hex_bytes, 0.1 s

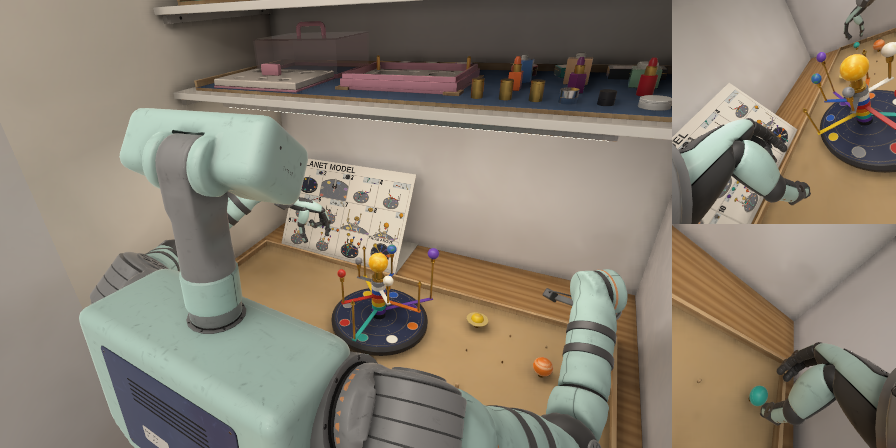R 504 661 665, 0 100 0, 80 0 61, 40, tips 13 13 104, 20 65 105, 6 66 105. L -83 542 946, 8 98 -15, -89 0 -46, 32, tips 13 -9 105, 13 -69 105, 5 -36 63. Base. Camera 737, -3 48 88, 100 6 0

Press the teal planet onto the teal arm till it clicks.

7FC8028028008008008088008008008008008008008008008047FD8008008008009B6800800800800800800800800800800800800
